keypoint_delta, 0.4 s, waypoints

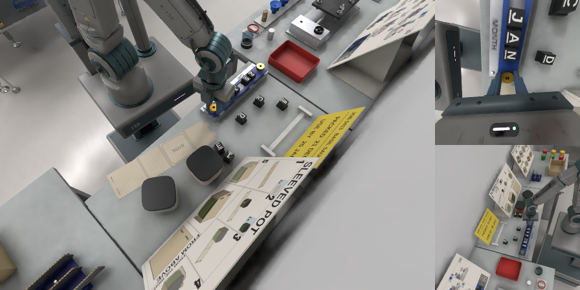R -6 623 413, 0 100 0, 86 0 -52, 26. Camera 670, 1 91 41, 100 -1 0

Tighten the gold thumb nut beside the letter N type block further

R500500500509500493492500507
